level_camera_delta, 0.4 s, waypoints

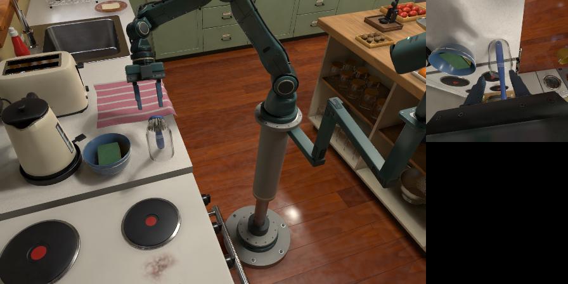R -194 572 768, 13 82 -56, 94 7 32, 52. Camera 1646, 0 69 72, 100 0 0

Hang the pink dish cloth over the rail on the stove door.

R416548636537501509500
